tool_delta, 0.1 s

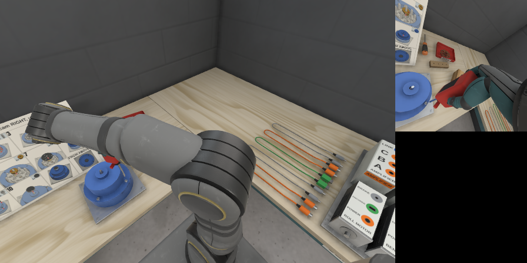R -268 407 338, -2 100 -2, 13 2 99, 35, tips 15 14 105, 19 62 105, 5 62 105. Base. Camera 670, 0 71 70, 100 0 0

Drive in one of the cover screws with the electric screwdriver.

R503497510500501512485t503537486i498480494m500482493 B500500500
